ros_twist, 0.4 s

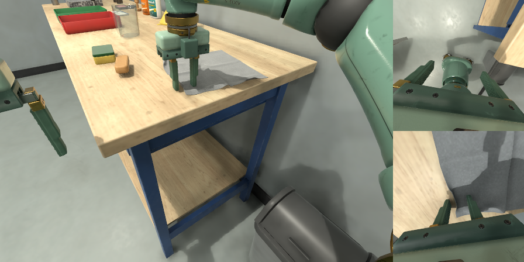R 644 -273 913, 0 0 -100, -14 -99 0, 38. L 525 69 944, -13 0 -99, 0 -100 0, 110. Camera 257 -47 1138, 63 -42 -65, -56 -83 0

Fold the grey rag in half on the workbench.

right_twist: {linear: {x: -0.001, y: -0.020, z: 0.001}, angular: {x: 0.02, y: 0.00, z: 0.00}}
right_gripper: {position: 0.019}
left_twist: {linear: {x: 0.000, y: 0.000, z: 0.000}, angular: {x: 0.00, y: 0.00, z: 0.00}}
left_gripper: {position: 0.110}
